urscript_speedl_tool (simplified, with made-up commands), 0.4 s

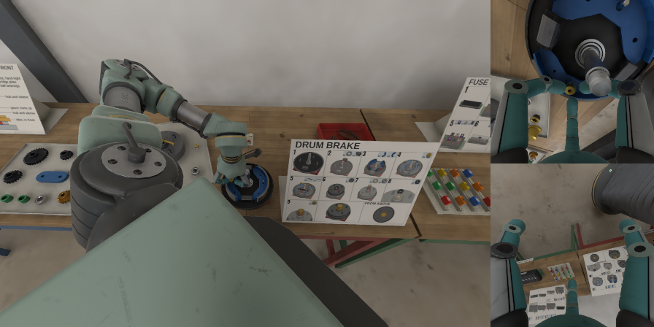R 523 222 -147, 0 100 0, -67 0 74, 142, tips 0 -82 147, 71 41 147, -71 41 147. L -48 594 360, -5 100 7, 82 8 -56, 23, tips 0 20 132, 17 -9 132, -17 -9 132. Base. Head 48 54. Camera 681, 0 81 59, 100 0 0

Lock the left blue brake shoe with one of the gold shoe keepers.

right: speedl(in_tool([0.001, 0.002, -0.001, 0.00, 0.00, 0.00]), a=5)
right: rq_move(0)
right: set_thumb([0.000, 0.000, 0.000])
right: set_index([0.000, 0.000, 0.000])
right: set_middle([0.000, 0.000, 0.000])
left: speedl(in_tool([0.001, -0.002, -0.003, -0.16, -0.03, -0.07]), a=5)
left: rq_move(207)
left: set_thumb([0.000, 0.000, 0.000])
left: set_index([0.000, 0.000, 0.000])
left: set_middle([0.000, 0.000, 0.000])
set_base([0.000, 0.000, 0.000])
set_head([0.00, 0.00])
